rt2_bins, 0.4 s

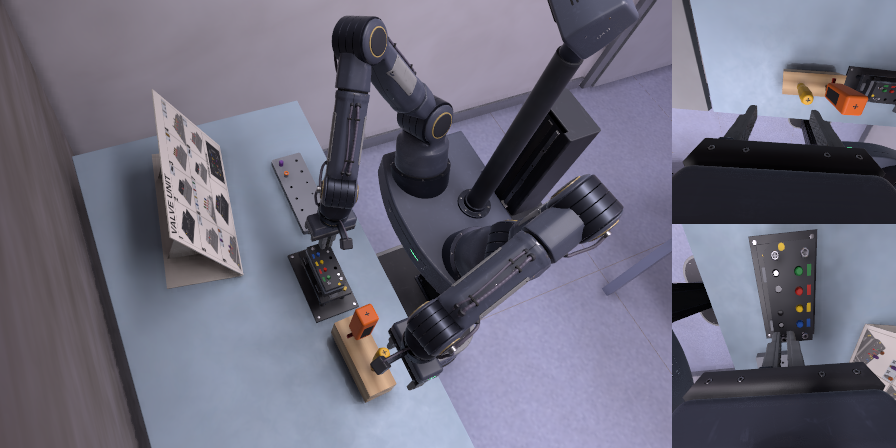R 389 -40 124, 4 2 -100, 100 -2 4, 8. L 407 329 285, 0 -1 -100, 0 -100 1, 76. Base. Camera 773 490 1349, -30 -40 -86, -90 42 12

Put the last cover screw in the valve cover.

0 128 128 127 128 128 128 201 128 128 128 128 128 128 79 128 128 128
